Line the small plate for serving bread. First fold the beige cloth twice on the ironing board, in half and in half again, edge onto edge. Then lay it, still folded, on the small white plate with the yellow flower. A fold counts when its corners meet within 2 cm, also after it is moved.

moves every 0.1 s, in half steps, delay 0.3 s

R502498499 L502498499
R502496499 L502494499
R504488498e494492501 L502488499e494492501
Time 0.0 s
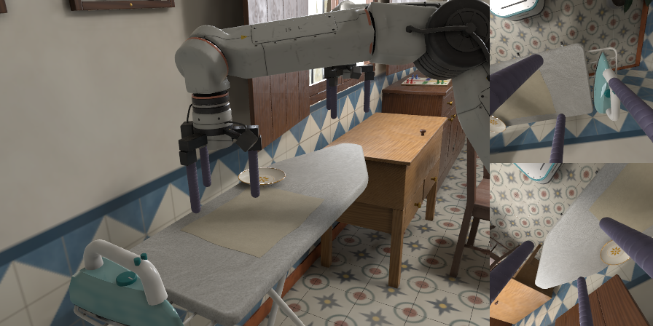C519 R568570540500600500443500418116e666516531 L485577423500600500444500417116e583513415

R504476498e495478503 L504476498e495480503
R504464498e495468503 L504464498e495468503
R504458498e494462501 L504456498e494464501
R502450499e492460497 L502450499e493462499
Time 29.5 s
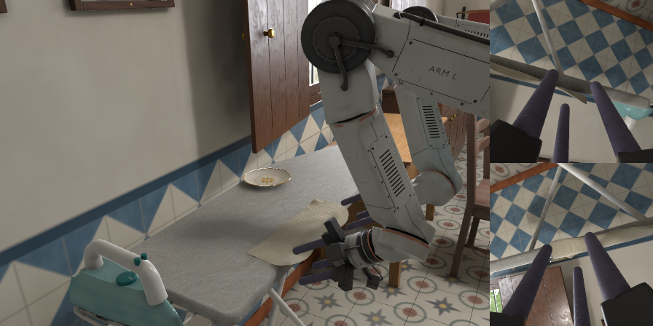C519 R563633501429551549472543414060e608518523 L524633445429551549472543414060e538508409

R503498501
L500500500
hold
R499500503
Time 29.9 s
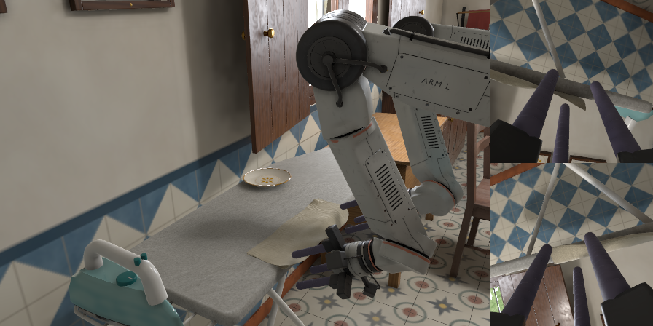C519 R563635502428548550471544415060e607521521 L524635445428548550470544415060e537512411

hold
R503500501
hold
R503498501
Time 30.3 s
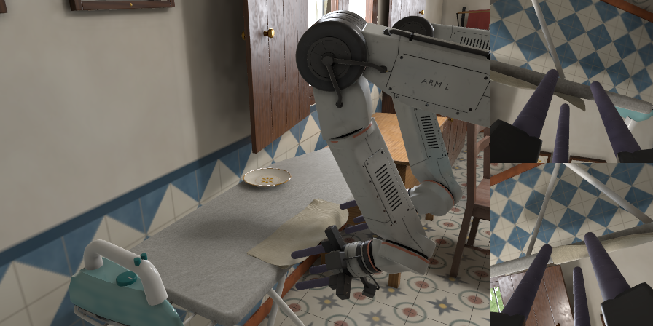C519 R562635502428548550471544415060e607521521 L523635445428548550470544415060e537512411

R503498501501500502494
R508486498497500499500
R518468495495500494485
R515450503492502488500
R505438515487502484495
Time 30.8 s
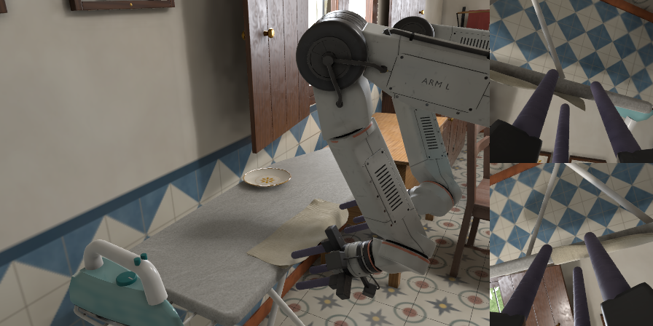C519 R562635502428548550471544415060e607521521 L523635445428548550470544415060e537512411

R482444531482502482500
R460462550482504482500
R443480560485504488500
R435492562488502490500
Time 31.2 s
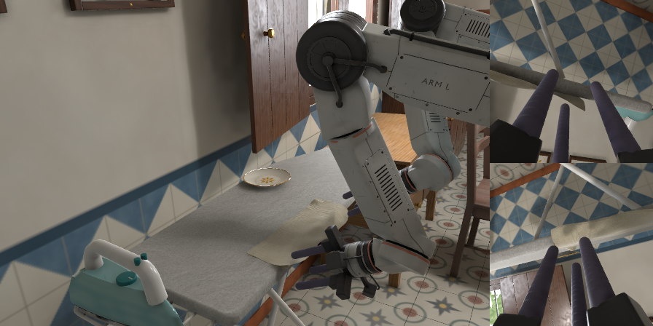C519 R564624504433559546474540412040e614508526 L523635445428548550470544415060e537512411

R437502557492502493500
R445506546493502495500
R463516533494502496500
R478524518
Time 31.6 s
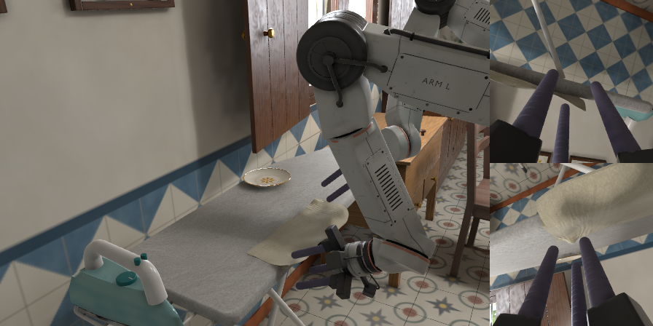C519 R550621517441569541475533409040e626499536 L523635446428548550470544415060e537512411

R490526507
R498522501
R497514504
R492504506
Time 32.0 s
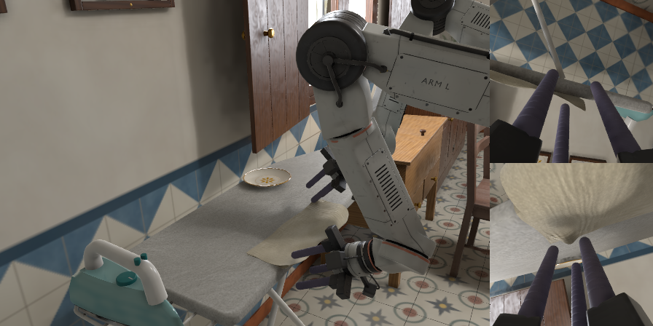C519 R542625523443572539475530408040e626502539 L523635445428548550470544415060e537512411

R488502511
R486502512
R489500510
R497494504 L503498501
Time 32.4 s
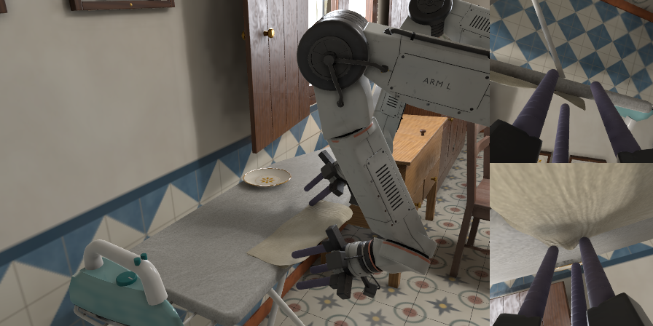C519 R541628524443572540475531408040e625505539 L523635445428548550470544415060e537512411

R501480502
R504462498501500502503
R520460486504498503500e513478500
R539472467507496505506
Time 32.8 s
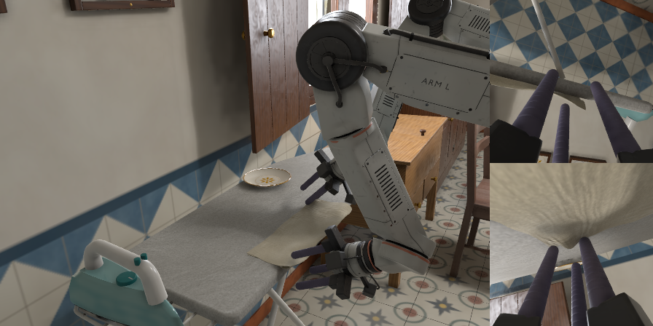C519 R539627526443572539475530408040e625505539 L523635446428548550470544415060e537512411

R554484452510496506500
R563492443510498506503
R567496441507498505500
R566498440509496504507
